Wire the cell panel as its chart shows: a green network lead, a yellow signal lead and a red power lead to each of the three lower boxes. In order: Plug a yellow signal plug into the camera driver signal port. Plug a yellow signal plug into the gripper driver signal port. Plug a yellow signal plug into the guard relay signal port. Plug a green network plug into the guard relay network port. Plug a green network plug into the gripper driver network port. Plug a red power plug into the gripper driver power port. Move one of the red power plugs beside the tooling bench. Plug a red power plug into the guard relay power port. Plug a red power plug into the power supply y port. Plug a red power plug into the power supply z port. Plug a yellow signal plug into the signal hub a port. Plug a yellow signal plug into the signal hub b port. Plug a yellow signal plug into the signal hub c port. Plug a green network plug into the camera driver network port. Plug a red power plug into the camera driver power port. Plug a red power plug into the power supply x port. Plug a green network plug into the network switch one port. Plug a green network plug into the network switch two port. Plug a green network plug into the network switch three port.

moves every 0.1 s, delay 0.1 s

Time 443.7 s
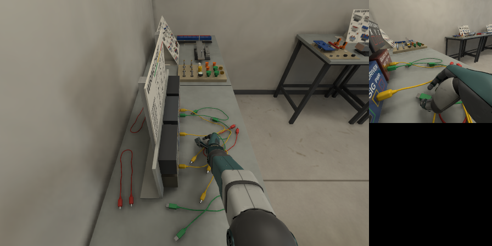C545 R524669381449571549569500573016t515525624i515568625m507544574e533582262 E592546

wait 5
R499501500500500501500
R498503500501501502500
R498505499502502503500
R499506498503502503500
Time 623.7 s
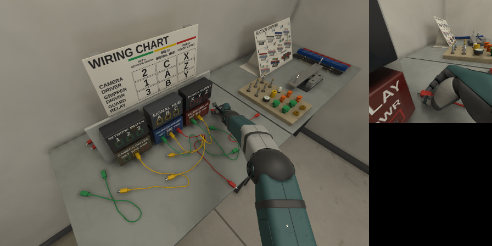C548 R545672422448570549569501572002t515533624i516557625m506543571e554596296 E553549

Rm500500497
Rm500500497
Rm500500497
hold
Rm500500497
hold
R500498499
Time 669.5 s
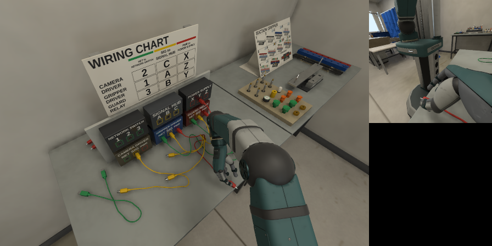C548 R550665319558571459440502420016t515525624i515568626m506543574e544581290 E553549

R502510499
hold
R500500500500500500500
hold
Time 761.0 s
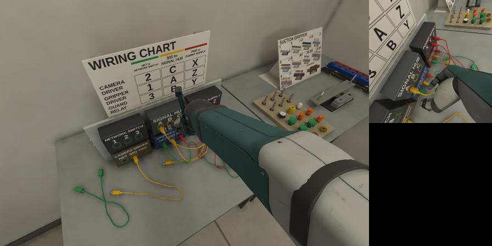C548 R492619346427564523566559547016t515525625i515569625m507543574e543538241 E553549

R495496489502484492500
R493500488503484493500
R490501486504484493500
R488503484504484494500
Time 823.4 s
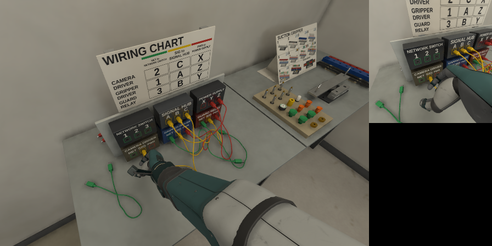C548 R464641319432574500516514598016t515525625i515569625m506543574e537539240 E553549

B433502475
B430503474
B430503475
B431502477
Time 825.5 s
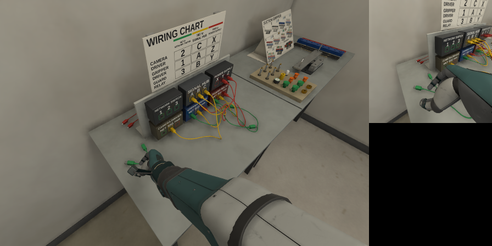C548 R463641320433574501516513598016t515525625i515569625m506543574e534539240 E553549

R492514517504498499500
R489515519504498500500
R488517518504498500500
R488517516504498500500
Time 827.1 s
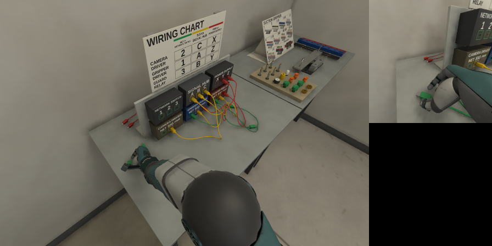C548 R446668341435575504507501600016t515525625i515569625m506543574e515562265 E553549

hold
hold
R500501500500500501500
R499503501501501502500
R499505501500501503500
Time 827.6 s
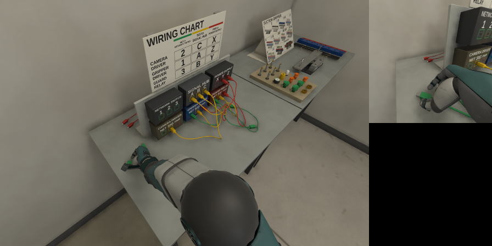C548 R446668341434575505507500600016t515525625i515569625m506543574e514563266 E553549

R499505500500501503500
R500505500500501502500
R500504500
R499502500
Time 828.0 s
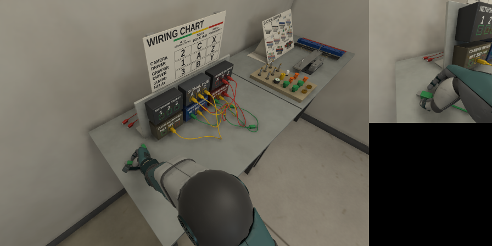C548 R445671341432573506509500600016t515525625i515569625m506543574e514565267 E553549

R499501500
R500502500
hold
R501502500
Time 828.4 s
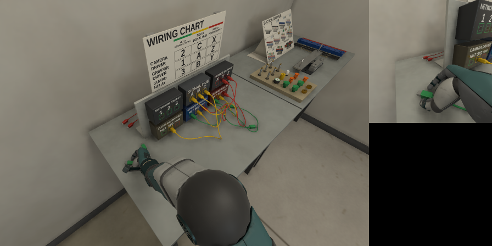C548 R445671342432573506509500600016t515525625i515569625m506543574e513565267 E553549

R500502499
R500502499
R500502499
hold
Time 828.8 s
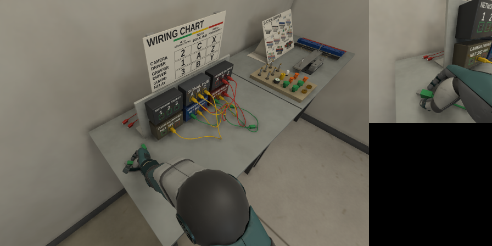C548 R445672342431573506509500600016t516525624i515569625m506543574e513566267 E553549

R500500500
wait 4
Rt499499500
hold
R501499499
Rt499505500i500495500
hold
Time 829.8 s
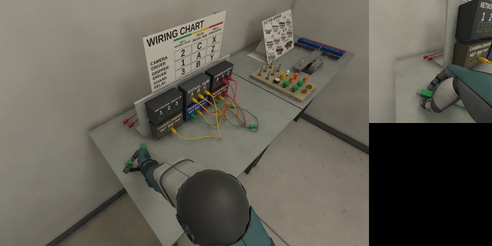C548 R445672341432573506509500600016t515525624i515568625m506543574e513565267 E553549

R501500500t500505500i500495500
Rt500505500i500494500
Rt500504500i500494500
Rt500505500i501494500
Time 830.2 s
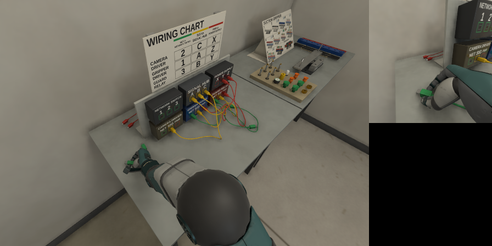C548 R446672341432573506509500600006t515532625i515562626m506543574e513565267 E553549

Rt500504499i501495499
Rt501519493i503481492m500500498
Rt504532485i506469484m501500497
Rm501500497
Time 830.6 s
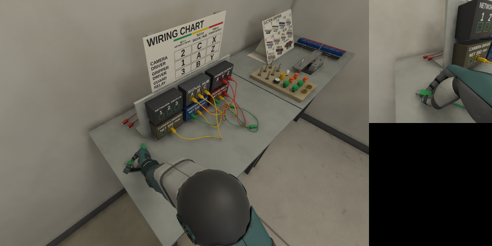C548 R446672341432573506509500600003t515533624i516558625m506543573e513565267 E553549

Rt502524491i504478490m500500497
Rt502516494i503484493m500500497
Rm500500497
Rt502517494i501483493m500500497
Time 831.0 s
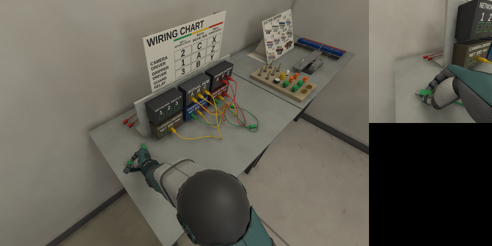C548 R446672341432573506509500600002t515534624i517559625m506543569e513565267 E553549

hold
Rm500500497
hold
R500498500
R500495500m500501498
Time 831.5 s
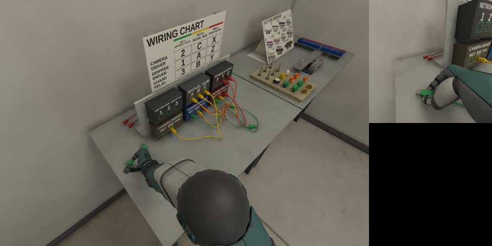C548 R446672341432573506509500600003t515534624i516559625m507543565e513565267 E553549

R500491500
R499487501
R498482502
R498479504
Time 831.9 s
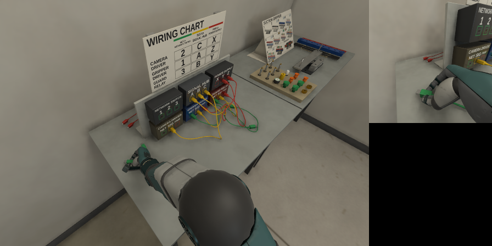C548 R445669341432573506509500600003t515534624i516559625m507544563e514563266 E553549

R498477505
R497477506
R496478506
R495481507
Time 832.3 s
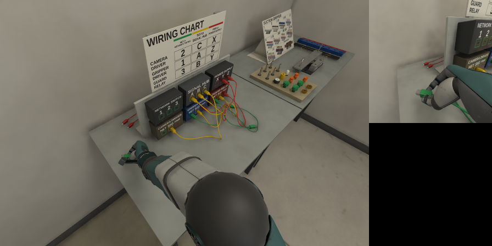C548 R444660343432573506509500600003t515534624i516559625m507544563e516559263 E553549

R495484507
R497488506
R498492504
hold
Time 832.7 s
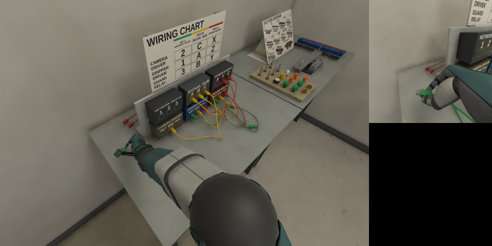C548 R442653346432573506509500600003t515534624i516559625m507544563e517558262 E553549

R500499500
hold
hold
B499500499
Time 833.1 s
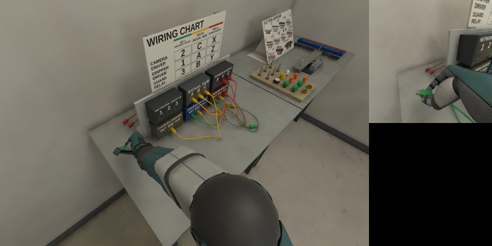C548 R442652347432573506509500600003t515534624i516559625m507544563e518557262 E553549

B493500493
B485500484
Rt504517494i503484494m500501499 B475501474
R500500500 B466501465
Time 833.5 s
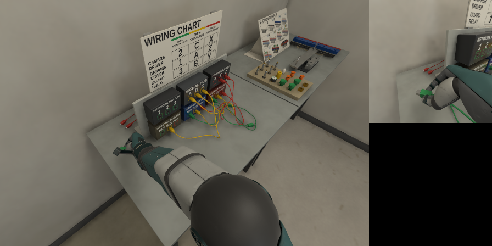C548 R442652347432573506509500600003t515534624i516559625m507545563e518558262 E553549

B457502457
R500499500 B450502450
R501499500500500500500 B443503443
B438503437
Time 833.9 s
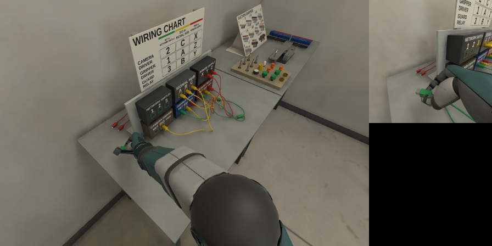C548 R442652347432573506510500600004t517534624i517559625m507545563e519558263 E553549

B434504431
R500500500 B431505428
B428505426
B427505427
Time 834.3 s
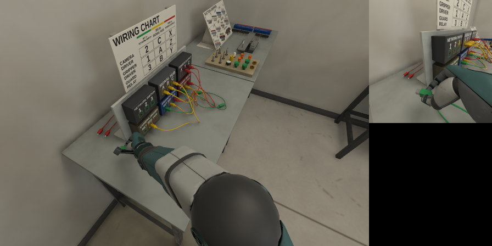C548 R442652347432573507510500600004t517534624i517559625m507545563e519557263 E553549

B428505427
B430505429
B433504433
B437504437
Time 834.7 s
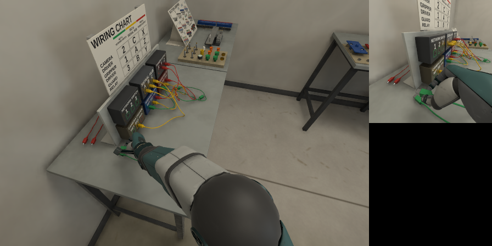C548 R443652347432573507510500600004t517534624i517559625m507545563e519557263 E553549

B443503441
B450503448
B457502456
R500500500 B465502465
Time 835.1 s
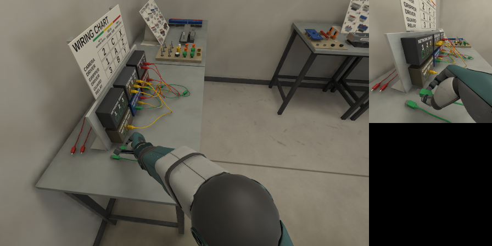C548 R443652347432573507510500600004t517534624i517559625m507545563e519557263 E553549

B474501475
B483501484
R500500500 B492501493
hold
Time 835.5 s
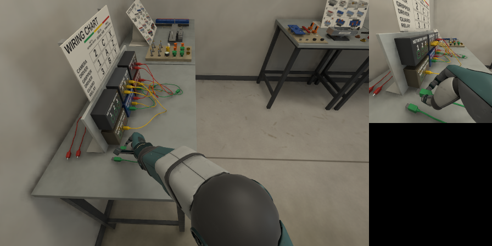C548 R443652347432573506510500600004t517534624i517559625m507545563e518557262 E553549

hold
hold
Rt501517494
hold
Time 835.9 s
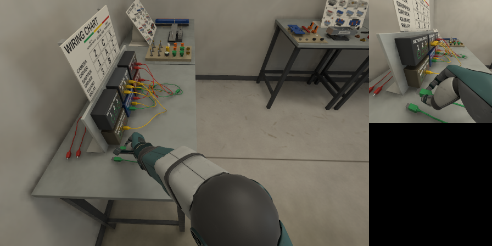C548 R442652347432573506510500600004t517534624i517559625m507545563e518558262 E553549

hold
hold
hold
R500501503501500500500 B500500500
R501502507502500500500
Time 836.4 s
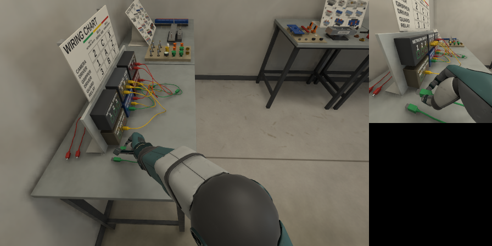C548 R442652347432573506510500600004t516534624i517559625m507545563e518558262 E553549

R500504512503500499500
R500505516503500499500
R500508519504500499500
R501509522505500499500
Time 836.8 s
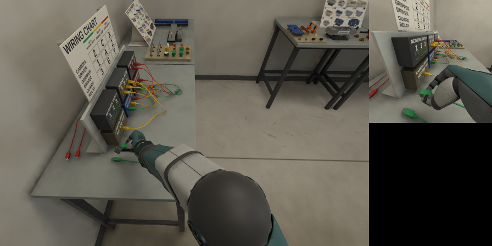C548 R442654351432573509509497600004t516534624i517559625m507545563e517560265 E553549

R502509523504500499500
R502508524504500498500
R502507524503500499500
R501508523503501499500
